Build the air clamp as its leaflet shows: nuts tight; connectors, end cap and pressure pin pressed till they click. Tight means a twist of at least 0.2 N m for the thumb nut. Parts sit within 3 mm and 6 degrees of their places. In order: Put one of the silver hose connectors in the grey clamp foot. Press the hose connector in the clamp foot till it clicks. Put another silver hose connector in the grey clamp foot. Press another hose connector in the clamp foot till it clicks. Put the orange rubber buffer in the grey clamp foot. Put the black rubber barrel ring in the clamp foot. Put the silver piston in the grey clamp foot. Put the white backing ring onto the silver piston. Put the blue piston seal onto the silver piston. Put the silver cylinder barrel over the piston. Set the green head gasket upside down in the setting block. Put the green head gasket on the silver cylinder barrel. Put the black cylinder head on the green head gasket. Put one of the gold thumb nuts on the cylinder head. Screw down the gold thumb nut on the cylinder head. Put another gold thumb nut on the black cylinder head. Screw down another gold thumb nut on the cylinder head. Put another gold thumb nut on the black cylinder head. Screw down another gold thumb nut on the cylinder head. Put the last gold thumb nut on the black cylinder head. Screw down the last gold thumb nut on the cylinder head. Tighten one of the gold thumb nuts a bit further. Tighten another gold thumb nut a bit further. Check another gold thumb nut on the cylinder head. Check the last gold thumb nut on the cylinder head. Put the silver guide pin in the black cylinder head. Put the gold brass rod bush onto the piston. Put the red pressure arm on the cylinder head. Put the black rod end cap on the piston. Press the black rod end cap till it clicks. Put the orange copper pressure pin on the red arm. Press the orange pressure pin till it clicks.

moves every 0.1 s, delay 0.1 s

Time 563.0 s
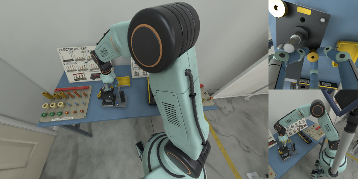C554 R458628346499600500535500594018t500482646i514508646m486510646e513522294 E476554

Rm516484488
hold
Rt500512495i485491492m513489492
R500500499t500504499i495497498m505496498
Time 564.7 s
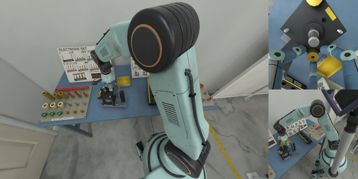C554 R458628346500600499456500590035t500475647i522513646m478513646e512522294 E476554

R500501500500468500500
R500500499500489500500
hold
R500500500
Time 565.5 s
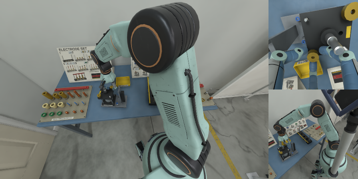C554 R458628346500600499425500566028t500479647i519511646m480511646e512522294 E476554

Rt500505500i496498500m503498500
Rt500500499i496498500m503498500
R500500501t500499499i496497500m504498500
Rt500505498i496497498m504498498
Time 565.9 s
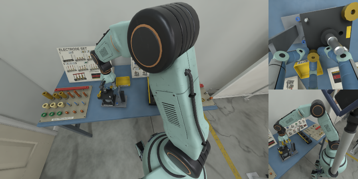C554 R458628346500600499425500566022t500480646i516509647m483510647e512522294 E476554

Rt500513495i489494493m511494494
Rt500514495i486493492m512493493
hold
Rm512492494
R500500500500502500500i486492492m512492493
R500500500500514500500t500514494i484491491m514491492
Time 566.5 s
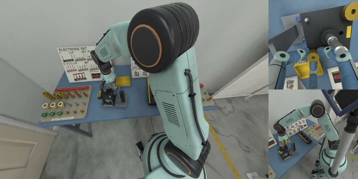C554 R458628346500600499425500566019t500483646i515509646m484509646e512522294 E476554

R500500500500528500500t500515493i483490490m515490491
R500500500500540500500
R500500500500549500500t500516492i481489488m517489489
R500500500500552500500
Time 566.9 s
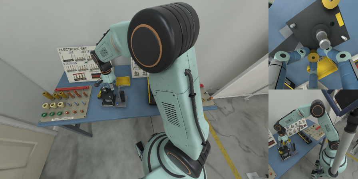C554 R458629346500600499464500593019t500483646i515509646m484509646e512522294 E476554

R500500500500551500500
R500500500500542500500m517488490
R500500500500531500500
R500500500500516500500
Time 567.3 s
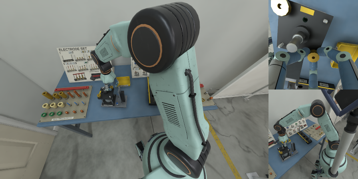C554 R458629346499600499531501595018t500484646i515509646m485509645e513522294 E476554

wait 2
Rt500512495i485491492m513491493
Rt500504498i495497498m505497498
R500500500t500499500i501500500m499500500
Rt500497500i503501500m497501500
Rt500495500i504502500m496502500
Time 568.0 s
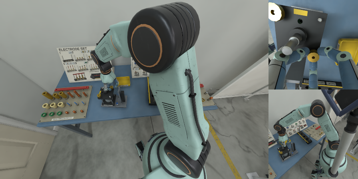C554 R458628346499600500539501592022t500482647i516510646m483510646e513522294 E476554

Rt500492500i506503500m494504500
Rt500494500m496503500
Rt500497500m498501500
R500500500500497500500
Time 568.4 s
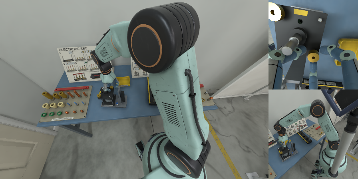C554 R458629346499600500539501592035t500474647i522512646m478513646e513522294 E476554

R500500500500477500500
R499499501500456500500
R499500500500447500500m500500501
R500500499500445500500
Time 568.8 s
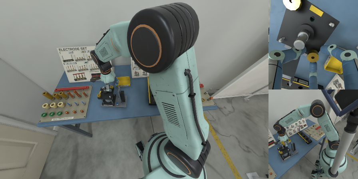C554 R458628346499600499496501600035t500474647i522513646m478513646e512522294 E476554

R501500500500445500500
R501500500500449500500
R500500500500469500500
hold
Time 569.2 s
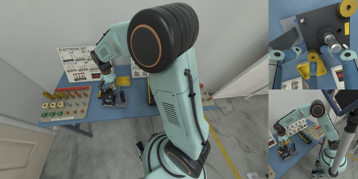C554 R458628346500600499428500569036t500474647i522513646m478513647e512522294 E476554

R500500500500498500500
hold
hold
Rt500505500i496498500m505497500
hold
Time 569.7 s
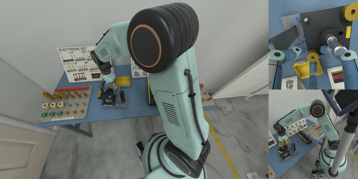C554 R458628346500600499425500566035t500474647i522513646m478513647e512522294 E476554

Rt500505500i496498500m505497500
Rt500505500i496498500m505497500
Rt500505500i496498500m505497500
Rt500501500i496498500m501499499
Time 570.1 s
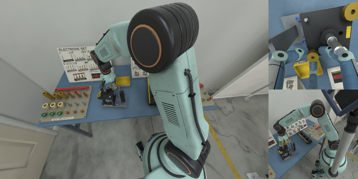C554 R458628346500600499425500566024t500480647i518511647m483510647e512522294 E476554

Ri496497500
Rt500505498i497498498m507496497
R500500500500503500500t500511495i490494494m515492493
R500500500500514500500t500514494i486492492m518490491
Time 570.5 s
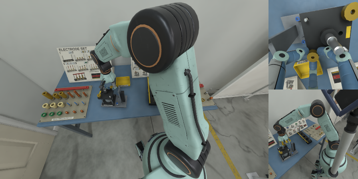C554 R458628346500600499425500566021t500481647i515509647m484509647e512522294 E476554

R500500501500528500500
R500500500500540500500
R499500500500549500500t500513494i485493492m515488491
R499500500500552500500t500515493i482492490m517487489
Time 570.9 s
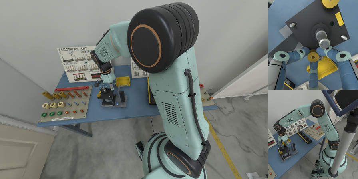C554 R458629346500600499473501596019t500483647i516508646m486510647e512522294 E476554

R500500500500551500500t500516492i481491489m519486488
R500500500500542500500t500517491i480491488m520486487
R500499500500530500500m520485487
R500499500500516500500t500517492
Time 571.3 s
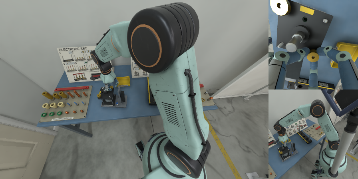C554 R458629346500600499531501595018t500483646i515508646m485509647e512522294 E476554

R500499500500505500500t500512495i486494493m514488492
hold
hold
hold
